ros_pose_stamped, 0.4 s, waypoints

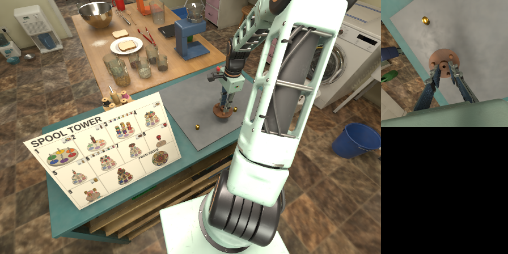R 468 -204 95, 0 1 -100, 100 4 0, 25. Base. Head -18 54. Camera -10 113 696, 56 -18 -81, -30 -95 0
pose: {position: {x: 0.4678, y: -0.2044, z: 0.0954}, orientation: {x: -0.692, y: -0.722, z: -0.001, w: 0.003}}
gripper: {position: 0.0255}
base: {forward: 0.0000, left: 0.0000, turn_left: 0.000}
head: {pan: -0.306, tilt: 0.949}

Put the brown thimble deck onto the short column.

pose: {position: {x: 0.5309, y: -0.0959, z: 0.1606}, orientation: {x: -0.796, y: -0.606, z: -0.001, w: 0.000}}
gripper: {position: 0.0211}
base: {forward: 0.0000, left: -0.0001, turn_left: 0.000}
